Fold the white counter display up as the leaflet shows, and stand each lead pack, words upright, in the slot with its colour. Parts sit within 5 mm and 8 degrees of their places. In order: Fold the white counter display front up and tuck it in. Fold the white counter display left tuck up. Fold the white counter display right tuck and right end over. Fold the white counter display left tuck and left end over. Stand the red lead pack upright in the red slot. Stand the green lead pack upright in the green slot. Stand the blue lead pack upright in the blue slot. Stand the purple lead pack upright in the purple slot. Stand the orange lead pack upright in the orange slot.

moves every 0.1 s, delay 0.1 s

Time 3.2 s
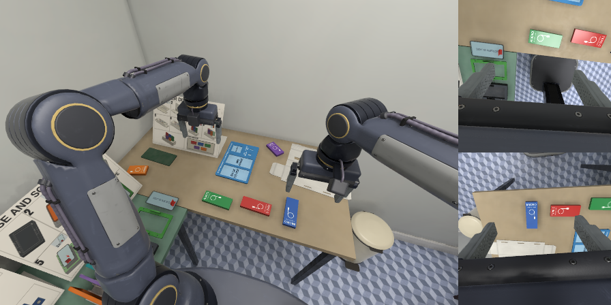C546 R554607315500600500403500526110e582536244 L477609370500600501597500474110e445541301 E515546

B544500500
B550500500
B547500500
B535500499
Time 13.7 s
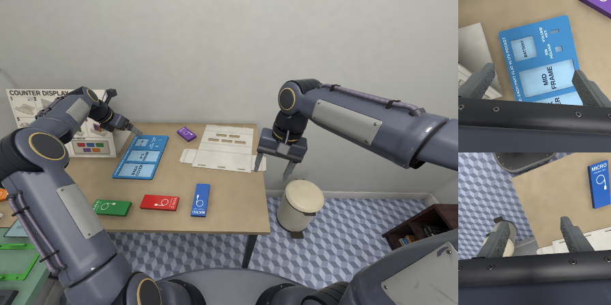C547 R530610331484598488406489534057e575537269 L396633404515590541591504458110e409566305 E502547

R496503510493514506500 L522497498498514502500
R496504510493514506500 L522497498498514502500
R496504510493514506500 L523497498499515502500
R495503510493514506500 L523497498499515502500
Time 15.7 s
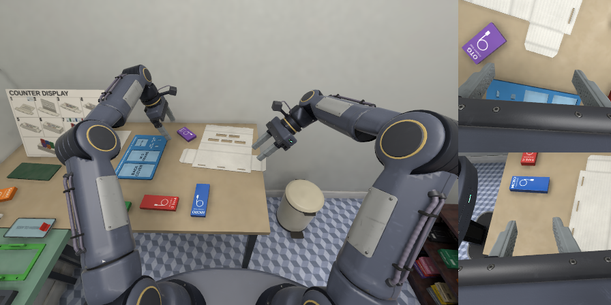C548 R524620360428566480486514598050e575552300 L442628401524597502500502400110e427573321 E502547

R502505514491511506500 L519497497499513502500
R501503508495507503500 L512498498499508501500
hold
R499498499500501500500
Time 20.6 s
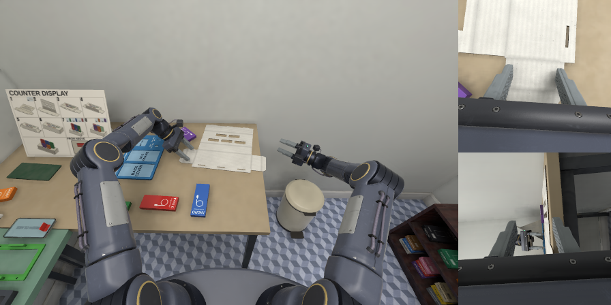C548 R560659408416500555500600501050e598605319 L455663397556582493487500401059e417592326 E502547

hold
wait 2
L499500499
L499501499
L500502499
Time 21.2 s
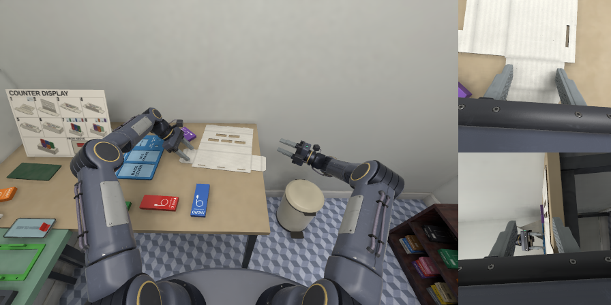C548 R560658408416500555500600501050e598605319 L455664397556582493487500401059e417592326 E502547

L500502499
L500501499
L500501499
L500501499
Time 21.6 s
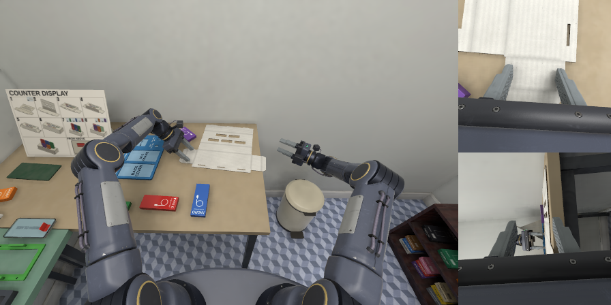C548 R560658408416500555500600501050e598605319 L455665397556582493487500401059e417593326 E502547

L500501499
L500502499
L500499499
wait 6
L500501499
L500503499
L500505499
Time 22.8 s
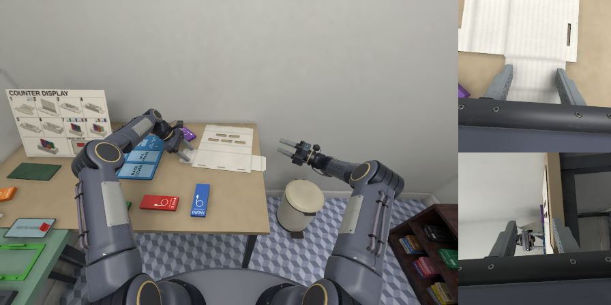C548 R560658408416499555500600501050e598605319 L455665397556582493487500401060e417593326 E502547

L501504498
L502503497500501500500
L503503496
L505503494500501500500
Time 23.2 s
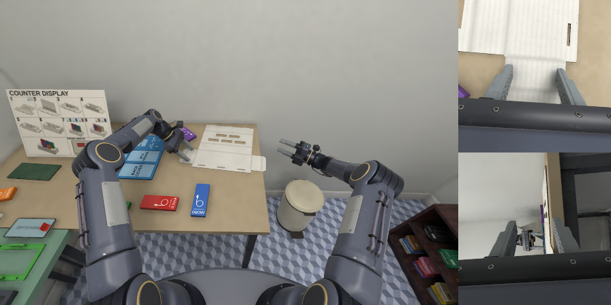C548 R560659408416500555500600501050e598606319 L456665397556582493486500401059e417593326 E502547

L505503492500502500500
L506503492
L506503492500502500500
L507503491500503500500
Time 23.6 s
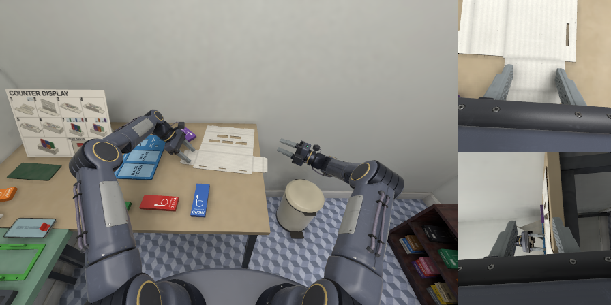C548 R560658408416499555500600501050e598605319 L458665394556582491484500401059e417591325 E502547

L508503490500503500500
L508503489500503500500
L508502490
L508502490500502500500
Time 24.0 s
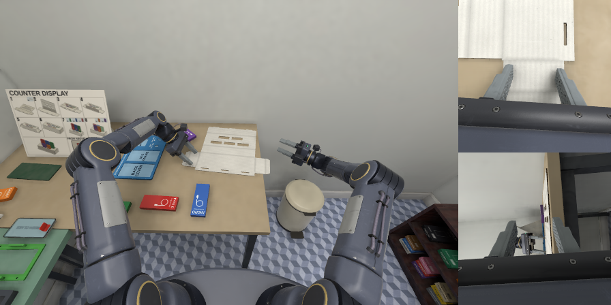C548 R560658408416499555500600501050e598605319 L461665391556582489481500402059e416589324 E502547

L508502490500503500500
L508503490500503500500
L508502490500503500500
L508503490
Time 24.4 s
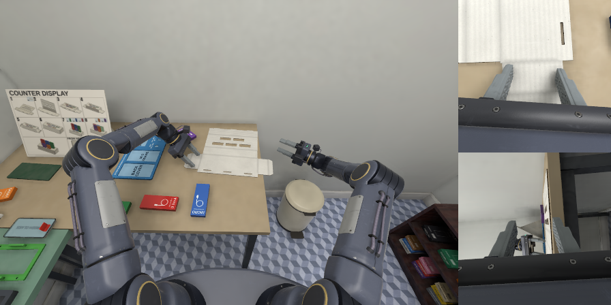C548 R560658408416499555500600501050e598605319 L464665388555582487477500403059e417587324 E502547

L507503491500502500500
L506502492500502500500
L506502492500502500500
L505503493500502500500
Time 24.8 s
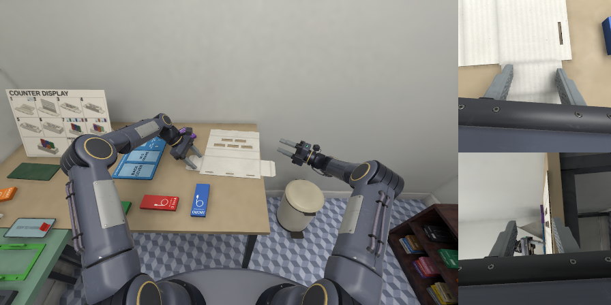C548 R560658408416500555500600501050e598605319 L466665385555582486474500403059e417586323 E502547

L504503494500502500500
L504502495
L503502496
L502502497
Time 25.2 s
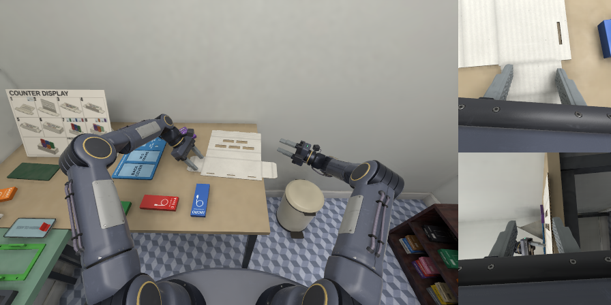C548 R560658408416499555500600501050e598605319 L467665384555582485473500404059e417585323 E502547

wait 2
L501503498
L501506498
L501508498
L501509498
L501510498
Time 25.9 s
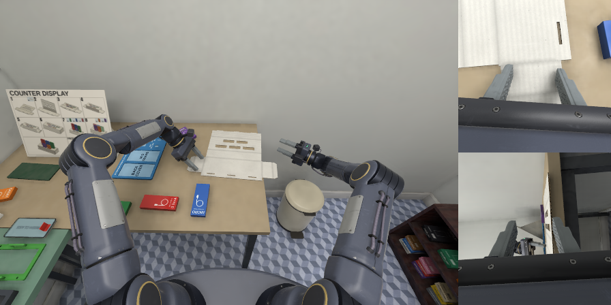C547 R560658409416499555500600501050e598606320 L468665384555582485473500404059e417585323 E502547

hold
L501509498
L501509498500501501500
L500508498500502501500
L500508498500504500500
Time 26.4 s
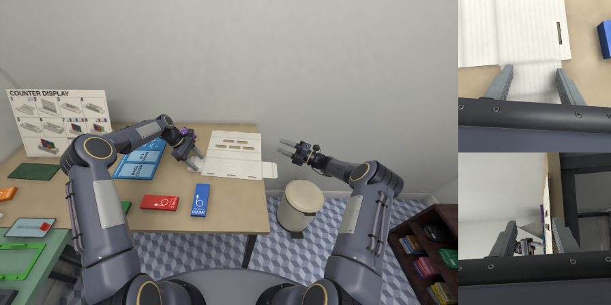C547 R560658409416499555500600501050e598606320 L468665384555582484472500404059e417586324 E502547

L500508498500505500500
L500508497501506501500
L500508497501507501500
L499509497500507501500
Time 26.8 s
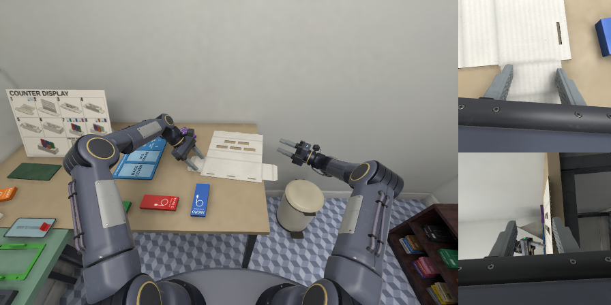C547 R560658409416499555500600501050e598606320 L468665384554582482467501406059e418587325 E502547

L499509497500507501500
L499508497500507501500
L499508498500507501500
L499508498500506501500
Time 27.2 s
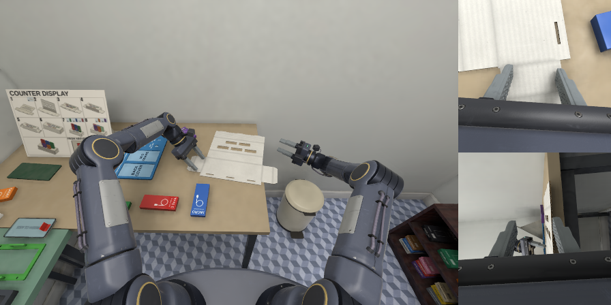C547 R560658409416499555500600501050e598606320 L468665384553582477459500409059e420589326 E502547

L499508498501505501500
L498509497501505501500
hold
L498509498
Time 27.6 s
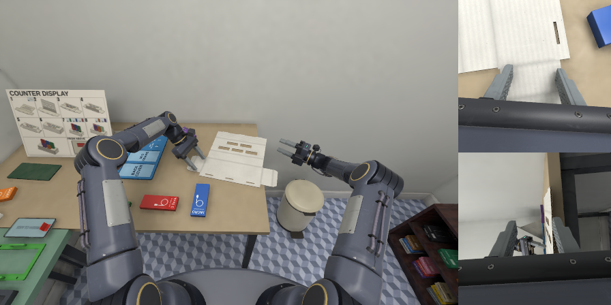C547 R560658409416499555500600501050e598606320 L468665384552582474454501411059e420590327 E502547

hold
hold
R495503504500499500474
R490506509
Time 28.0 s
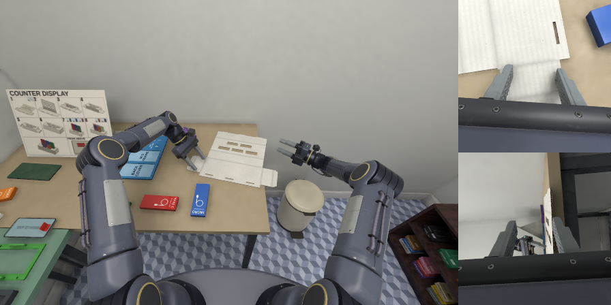C547 R559659410416499555500600501050e597607320 L468665384551582474454500411059e421590327 E502547

R488508511500499500500
R489507510500499500500
R489507510500499500500
R489507510500499500500
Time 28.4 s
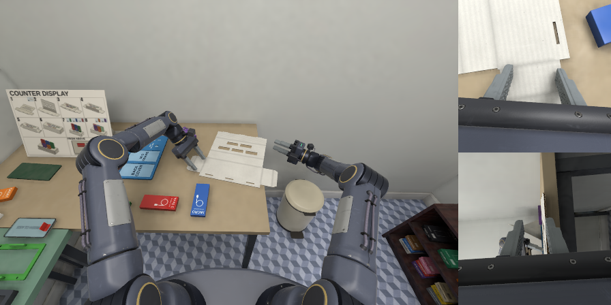C547 R555663414415499553500600501024e593614323 L468665384551582474454500411059e421590327 E502547

R489508510500499500500
R489508510500499500500
R489504508
R489501506
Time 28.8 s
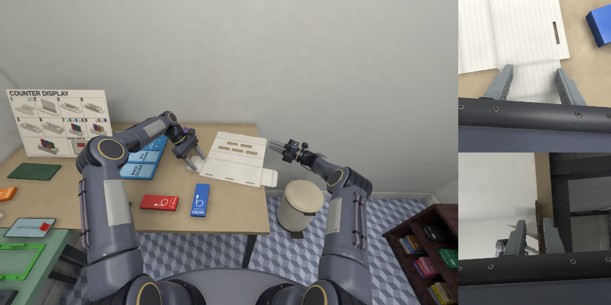C547 R550666419414499551499600500024e588621326 L468665384551582474454500411059e421590327 E502547

R489499506
R489499506
R489498506
R489499505
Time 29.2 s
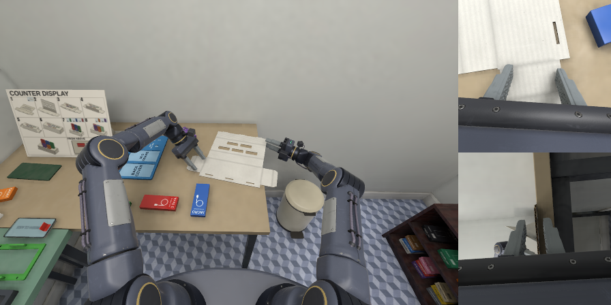C547 R546666422414499551500600501024e585622327 L468665384551582474454500411059e421590327 E502547

R493499503
hold
hold
hold
R497502500500499499496
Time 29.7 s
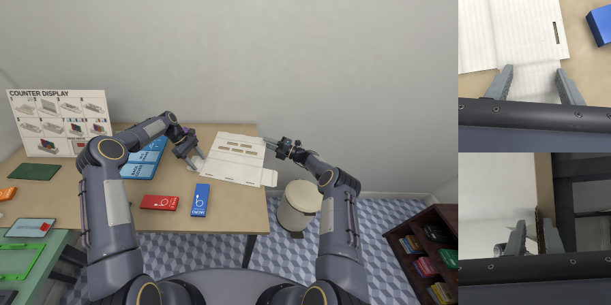C547 R544666422414499552500600501024e584623328 L468665384551582474454500411059e421590327 E502547

R495503501
R496502500
hold
R499499499500500500480
